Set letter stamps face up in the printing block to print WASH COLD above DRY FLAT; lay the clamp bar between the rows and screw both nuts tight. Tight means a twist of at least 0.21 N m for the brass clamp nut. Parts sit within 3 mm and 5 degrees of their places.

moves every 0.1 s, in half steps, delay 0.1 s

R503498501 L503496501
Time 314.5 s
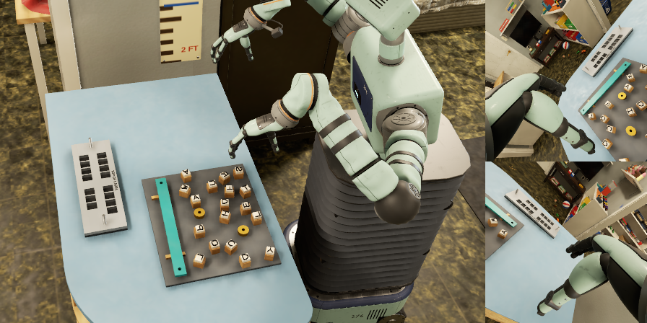C546 R511753587500600499401500483081t513490603i518589604m503589605e540716666 L526744491500600501598500518081t513510603i518411604m503410605e599733450

B500499503
B501497512
B503494524
B505491535
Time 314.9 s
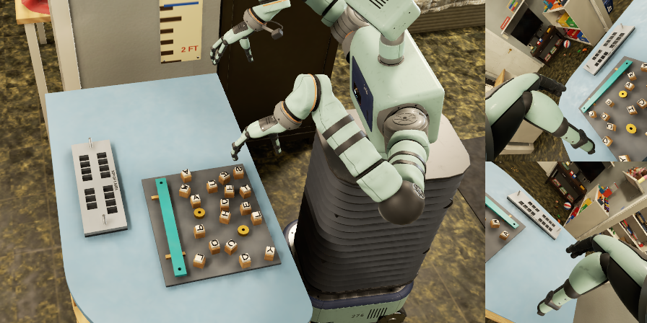C546 R511753584500600500402500481081t513490603i518589604m503589605e538716665 L528744489500600501598500520081t513510603i518411604m503410605e601733450

L499498504 B506488545
B507486555
R501496504 B509484563
B510482568
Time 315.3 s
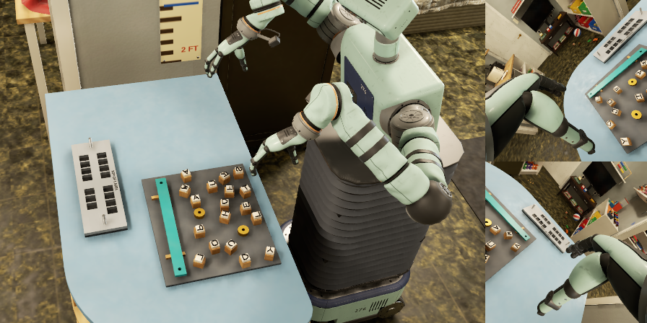C546 R508753571500600500406500466081t513490603i518589604m503589605e524716655 L539744479500600501594500535081t513510603i518411604m503410605e615733451

B510481572
B510481575
B510481576
B510481574
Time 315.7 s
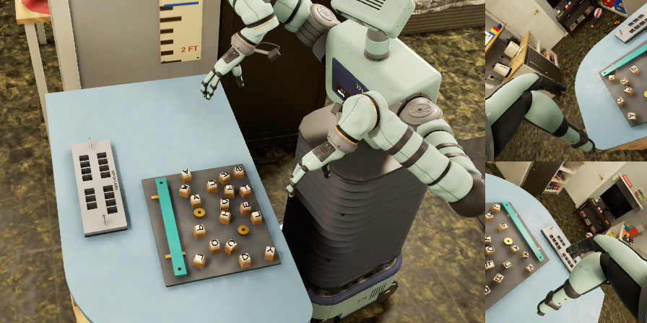C546 R507753550501600500416500446081t513490603i518589604m503589605e505716637 L558744468500600501584500555081t513510603i518411604m503410605e638733458

B510482570
B509483565
B508485558
B507487549
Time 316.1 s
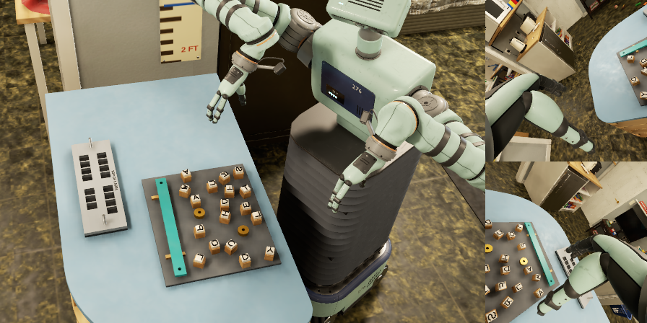C546 R511753531501600500429500429081t513490603i518589604m503589605e490716614 L578744461500600501570500571081t513510603i518411604m503410605e659733469

B505490539
B503493528
B502496517
hold
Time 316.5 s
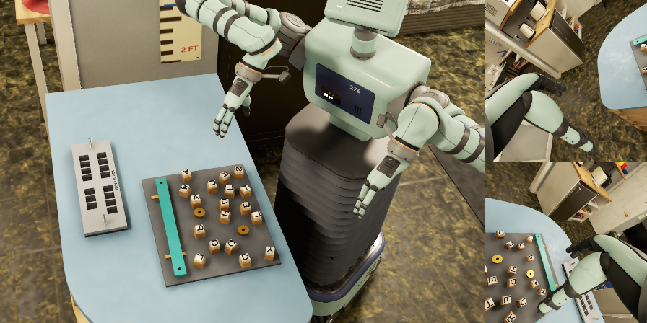C546 R514753522501600500438500422081t513490603i518589604m503589605e484716600 L589744460499600501562500579081t513510603i518411604m503410605e670733477

hold
hold
R501506504500494500500t500503501i500497501m500496500 B500500500
R504514505500488500500t500506501m500498500
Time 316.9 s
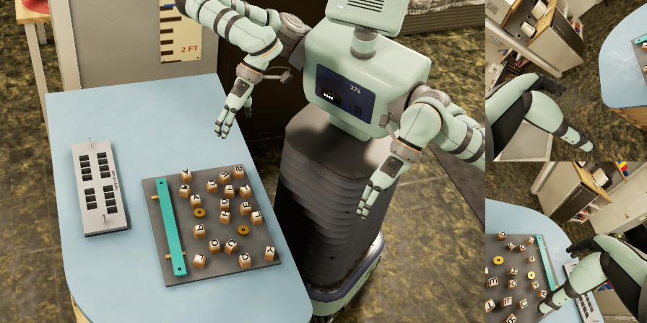C546 R515753521500600500439500421081t513490603i518589604m503589605e483716599 L590744459499600501562500579081t513510603i518411604m503410605e671733478

R506524506500482500500t500521504i499487503m500493501
R509532508500474500500t500503500i500497500m500496500
R511538507500470500500t500503500i500497500m500491500
R511542509500468500500t500500498i500498498m500494499
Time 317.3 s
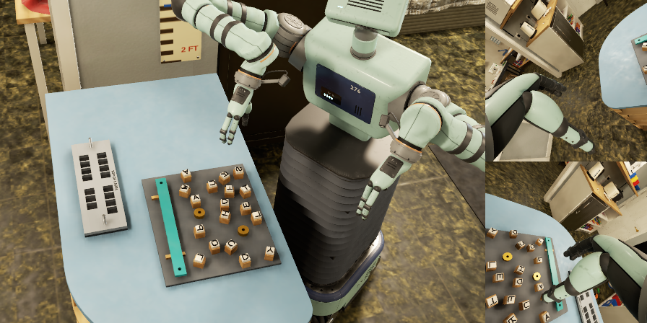C546 R517760522500600500452500412068t513501606i517580606m503583606e481720601 L590744459499600501561500579081t513510603i518411604m503410605e671733478

R512544511499466498500t500506499i500491500m500491500
R512542511499466498500t500509500i500489500
R511540509498468501500t500504500i500495500m500495500
R511542507500466500500t500506500i500495500m500493500
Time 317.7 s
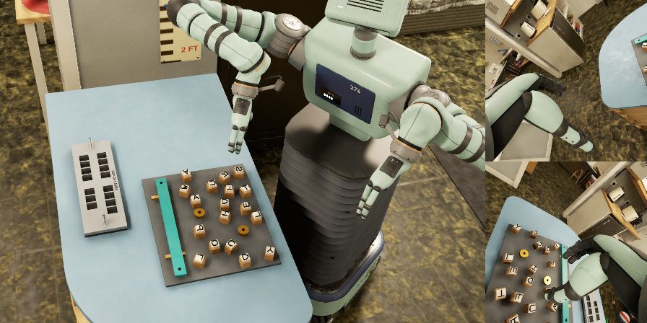C546 R519769523501600500473500404057t513505605i517574606m503575605e477728604 L590744459499600501562500579081t513510603i518411604m503410605e671733478

R511542507499466498500t500508500i500496500m500495500
R511540507499470498500t500503500m500495500
R506524506500482500500t500503500i500496500m500495500e500488506
R503506503500494500500t500503500m500498500e513446508
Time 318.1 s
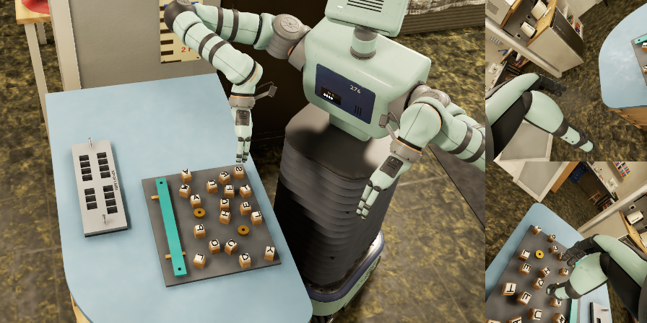C546 R522780524501600500500500400044t513512605i517568606m503569605e475735607 L590744459500600501561500579081t513510603i518411604m503410605e671733478

Rt501516497i500489498m500495499e519434507
Rt500501500i500498500m500498500e524434503
Rt500506499i500495499m500496499e527436500
Rt499494501i500503501m500500501e531436499
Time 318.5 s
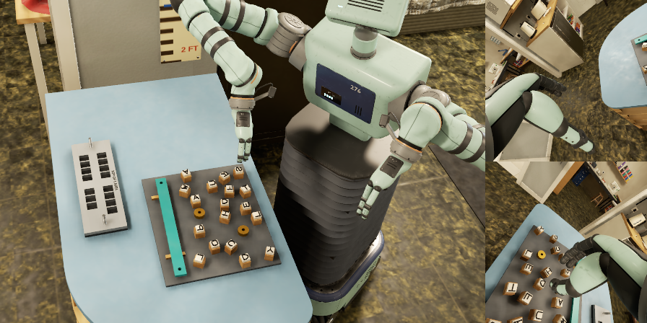C546 R522780524501600500501500400031t513519604i517562605m504564605e479721608 L590744460500600501561500579081t513510603i518411604m503410605e671733478

Re536436495
Rm500501500e540436494
Rt500498500e545436490
Re552436486
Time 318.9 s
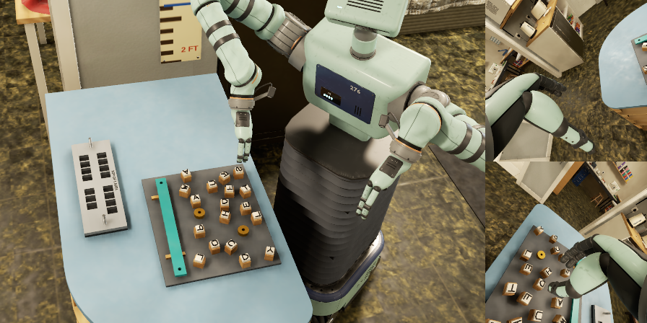C546 R522780524501600500501500400036t512515605i517564606m503564605e487707608 L590744459500600501561500579081t513510603i518411604m503410605e671733478

R501498502500498500500t500502500i500498500m500498500e555440481
R504516505500486500500t501506499i500496499m500499500e537466478
R507536508501474502500t500502500i500498500
R509544510501468502500t501506499i500496499m500499500
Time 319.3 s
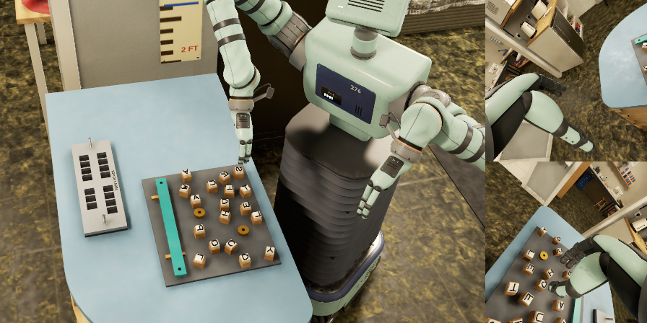C546 R523783525501600500509500400032t513518604i517561605m504563605e497695605 L590744460499600501561500579081t513510603i518411604m503410605e671733478

R510544512500466500500t500499500i500501500
R512546511499466498500e492516469
R514544510500468500500e509504455
R513540507498470501500e536488440
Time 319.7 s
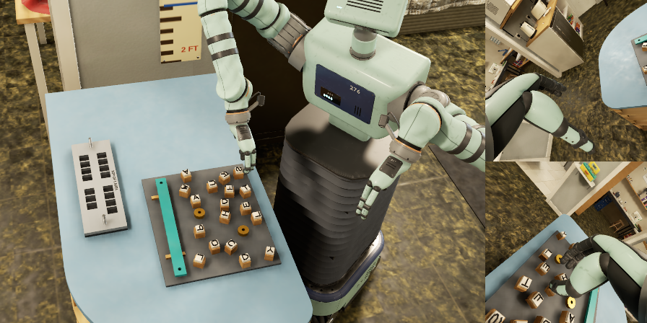C546 R525793526501600500534500406031t513518604i517561605m504562605e495699599 L589744460500600501561500579081t513510603i518411604m503410605e671733478

R513536507500472500500e533492445
R509528508500478500500
R504520507500486500500
R502512506500492500500
